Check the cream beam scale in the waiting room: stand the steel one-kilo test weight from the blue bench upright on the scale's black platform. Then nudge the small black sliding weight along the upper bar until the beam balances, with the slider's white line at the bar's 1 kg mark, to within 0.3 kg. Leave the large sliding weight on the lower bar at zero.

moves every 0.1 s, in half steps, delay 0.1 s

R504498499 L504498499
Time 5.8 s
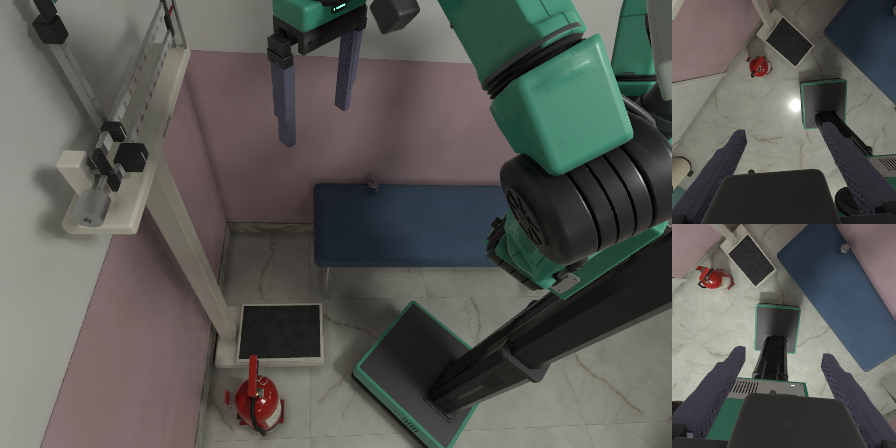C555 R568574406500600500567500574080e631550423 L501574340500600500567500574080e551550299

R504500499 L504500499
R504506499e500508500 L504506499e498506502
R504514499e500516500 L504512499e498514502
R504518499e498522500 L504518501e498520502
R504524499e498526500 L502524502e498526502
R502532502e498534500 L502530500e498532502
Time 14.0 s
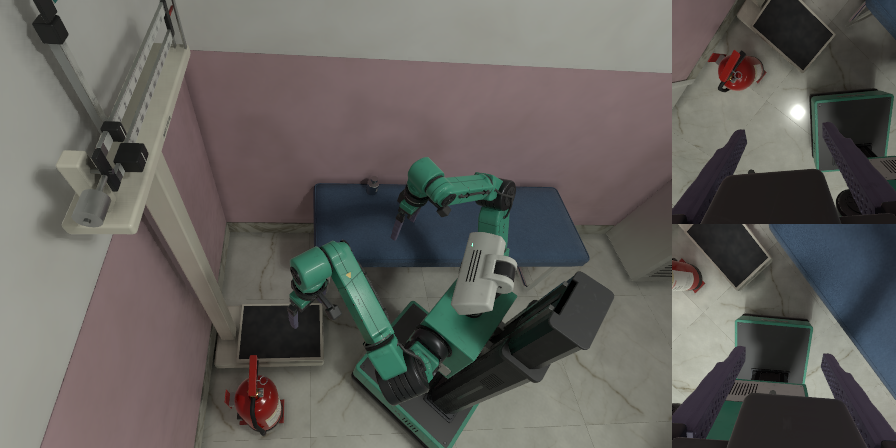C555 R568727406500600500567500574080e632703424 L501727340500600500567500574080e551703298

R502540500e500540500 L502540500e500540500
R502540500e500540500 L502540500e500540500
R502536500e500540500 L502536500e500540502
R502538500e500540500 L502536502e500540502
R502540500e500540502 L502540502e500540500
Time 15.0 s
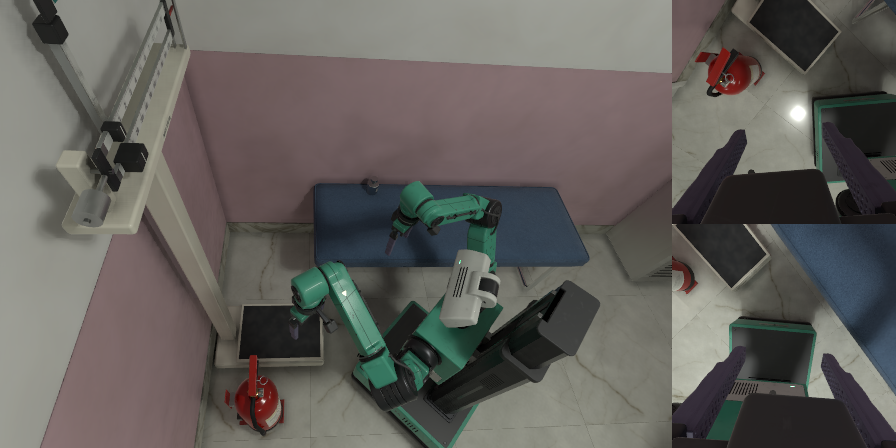C555 R568748406500600500567500574080e632722423 L501748340500600500567500574080e551723298

R502540500e500540500 L502538500e500540500
R502538500e500540500 L502538500e500540500
R502538502e500540500 L502538500e500540500
R502538500e500540500 L502538500e500540502
R502536500e500540500 L502536500e500540502
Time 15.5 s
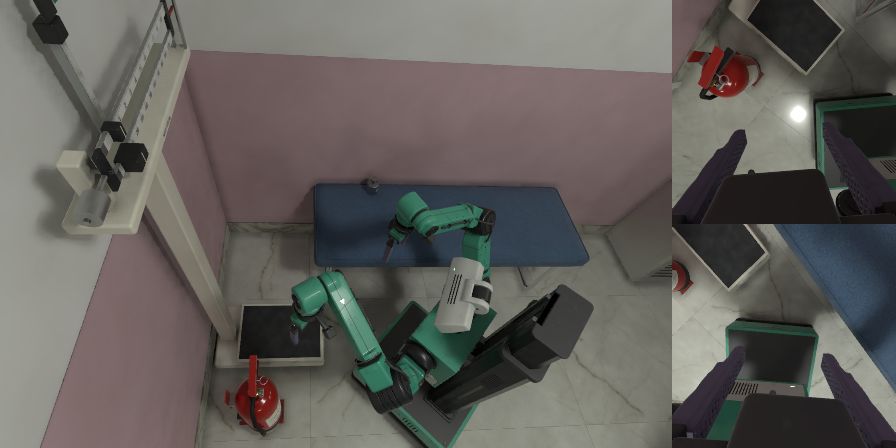C555 R568759406500600500567500574080e632734423 L501759340500600500567500574080e551734298

R502534500e498540498 L502532500e499538504
R502528500e497538494 L502528500e499538506
R502522500e497530496 L502522500e499530506
R502516500e498520500 L502514500e500518502
R502510500e500510500 L502508502e500510500
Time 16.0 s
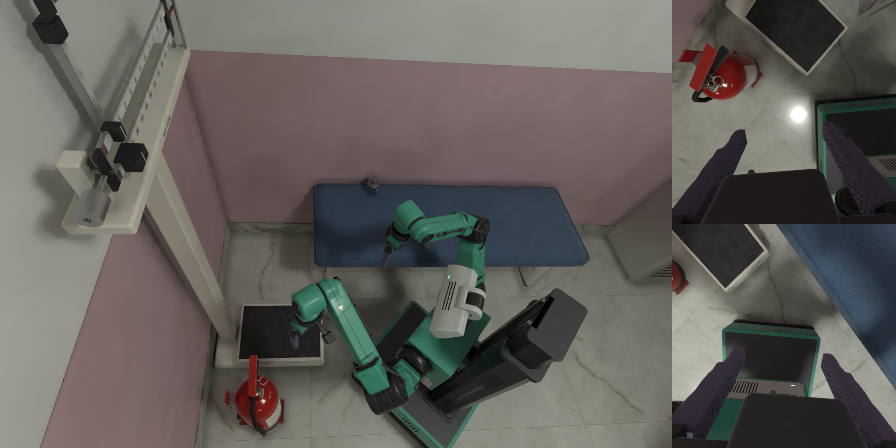C555 R568768406500600500567500574080e631744423 L501768340500600500567500574080e551744299

hold
hold
R502504514502502502500
R503508530505502503500
R503516554507504507500
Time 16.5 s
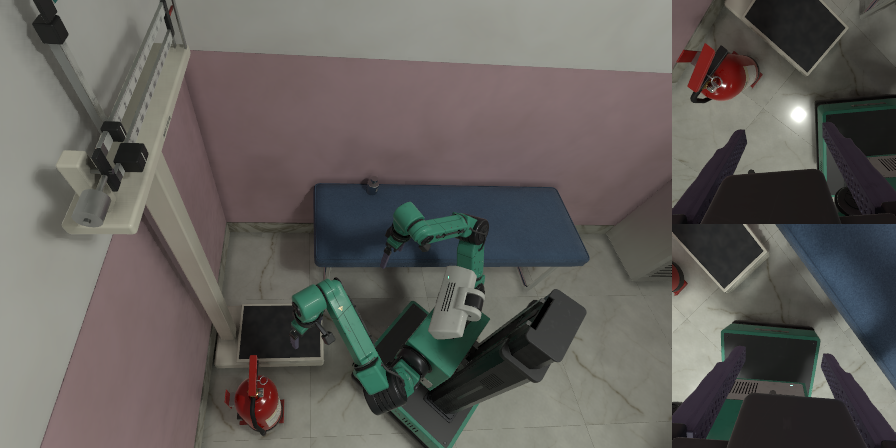C555 R568770408499600501568499573080e632745424 L501769340500600500567500574080e551745299

R506524578512506510500
R507530594514508512500 L502498500
R508530602516508511500
R508530604516508511500e540526533
R509532606517508513500e542528531
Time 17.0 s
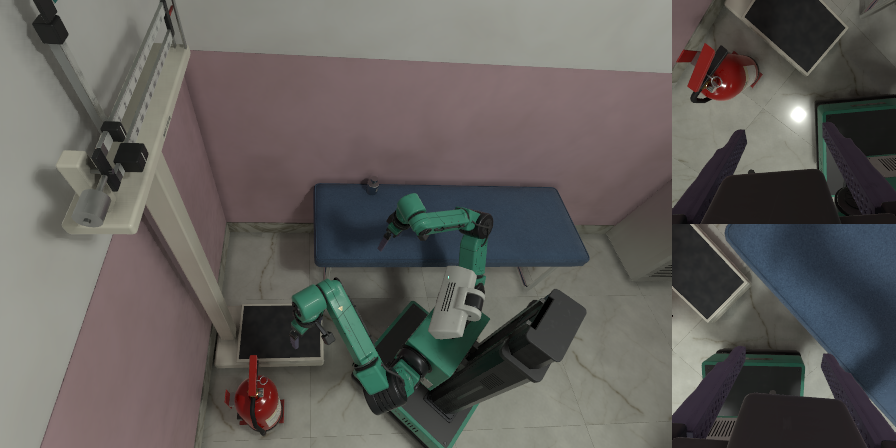C555 R569777432490599513572498569080e642752435 L501769340500600500567500574080e551745299

R507532606517508513500e538532530
R507530606517510513500e533532529
R506530605517510513500
R508530604519508513500
R509530606519508513500
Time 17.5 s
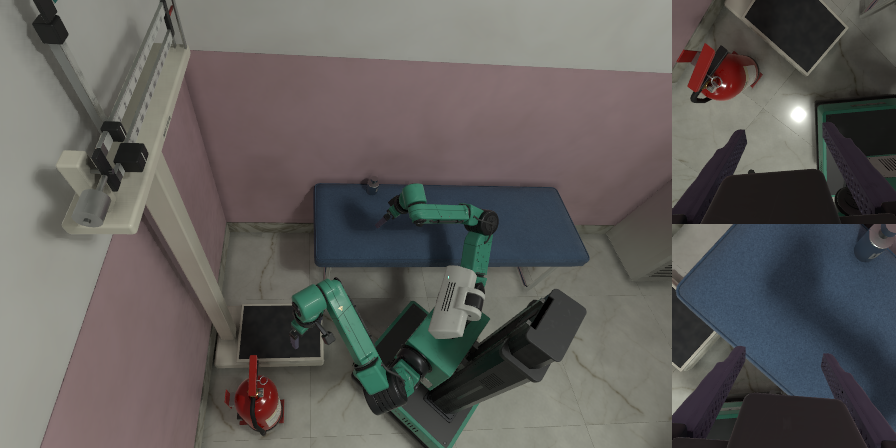C555 R571787462480594528578498562080e652762443 L501769340500600500567500574080e551745299

R507530606517510513500
R507530606517510513500e521530515
R509528606518508511500
R509526606519508513500
R507528606517510513500
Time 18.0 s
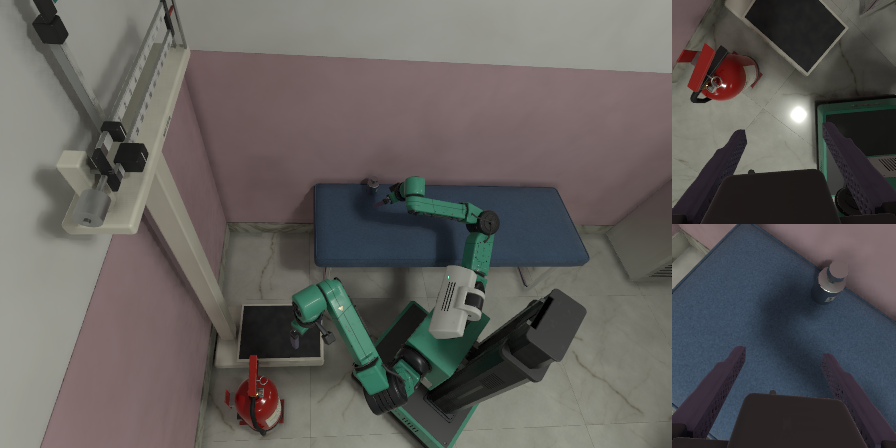C555 R573794488474587542583498556080e656769446 L501769340500600500567500574080e551745299

R507526598517510513500
R507522586516508511500
R505514564512504508500
R503508540509504505500
R501502518
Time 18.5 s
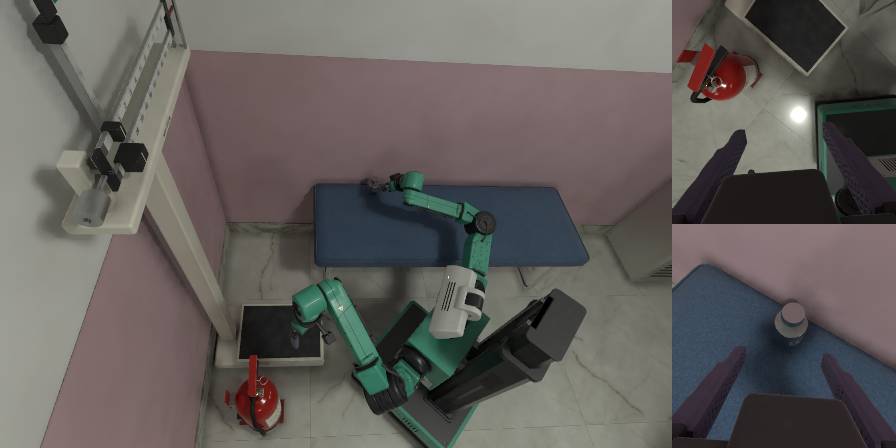C555 R574802513469578555587500550080e657776450 L501769341500600500567500574080e551745299

R501498504
R502496500500500502500
hold
R500500500
R497508507
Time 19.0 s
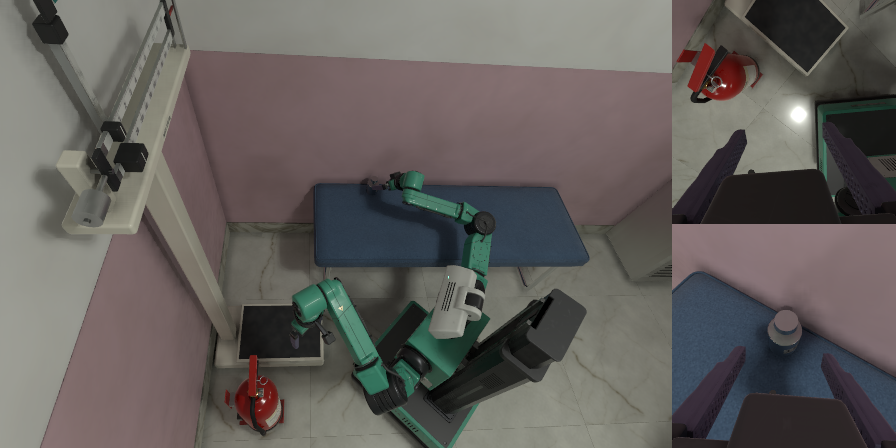C555 R574802515468577556587500549080e658777450 L501769341500600500567500574080e551745299

R493520516e490494500
R485538529e480500503
R479552540e471510509
R477560545
R479556544
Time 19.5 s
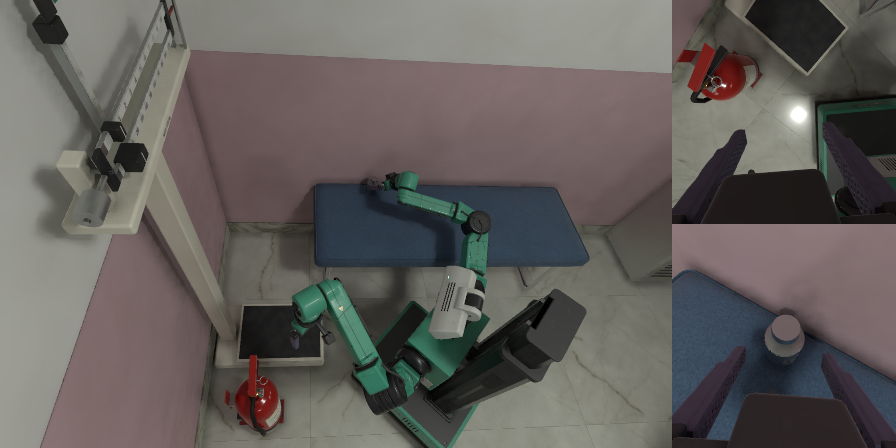C555 R571810521469577556587500549080e653777451 L501769341500600500567500574080e551745299

R482544534
R486532525
R491524518
R492518514
R495508507
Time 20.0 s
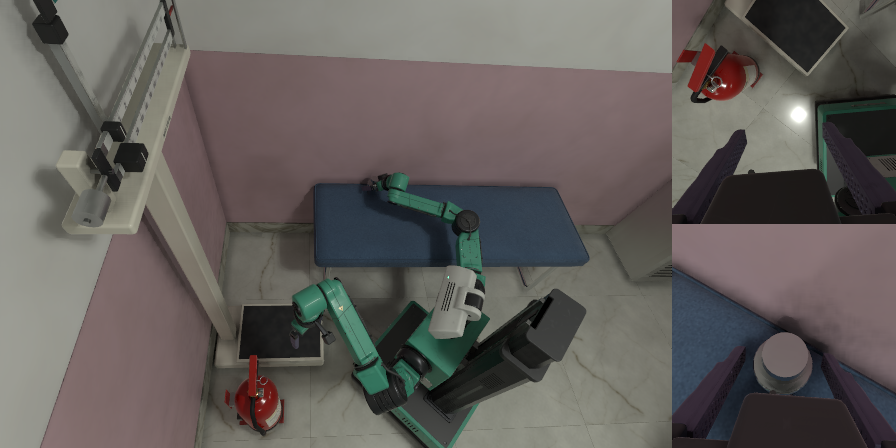C555 R566823530468577556587500549080e645781453 L501769341500600500567500574080e551745299

R498500502
hold
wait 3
R502498498
R502496498
hold
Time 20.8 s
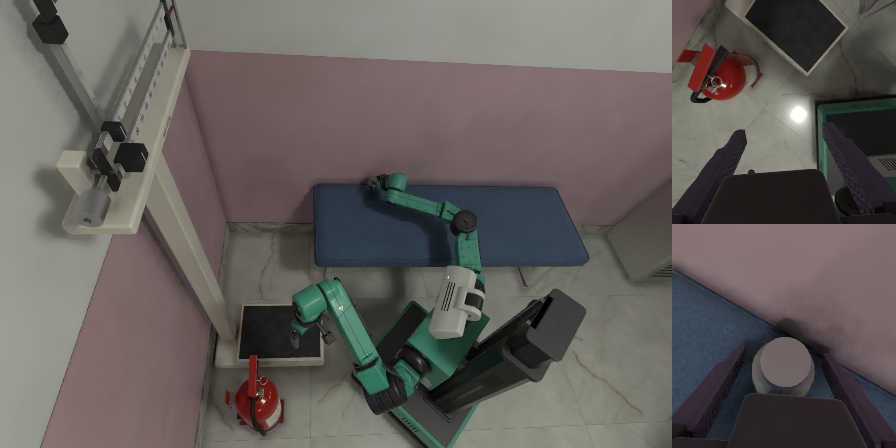C555 R566824531468577556587500549080e645781453 L501769341500600500567500574080e551745299

hold
hold
R500498500500500500460
R500498500500500500460
R502498498500500500460
R502498500500500500490
